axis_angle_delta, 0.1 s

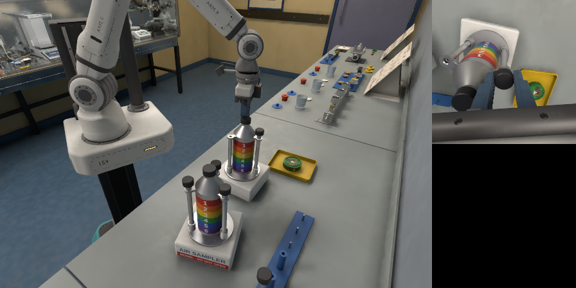R 329 395 237, 0 0 -100, -67 75 0, 25. Base. Camera 895 -47 613, -72 42 -56, 51 86 0

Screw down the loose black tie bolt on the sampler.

position: 0.0 0.0 0.0; rotation: -0.87 0.50 0.01 0.3; gripper: 2.1
base: 0.0 0.0 0.0
